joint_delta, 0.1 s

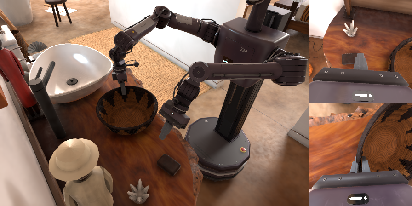R joints 114 37 -125 61 -68 36 138, 634 -305 888, 10 23 -97, 35 90 25, 9. L joints 118 17 -116 76 -62 -2 -27, 696 94 959, 59 3 -81, 6 -100 0, 0. Torso joints 599. Camera 1031 456 1598, -46 -57 -68, -78 62 1

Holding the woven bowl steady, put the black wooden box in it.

R500490494495494498501498 L498502499501499497503540
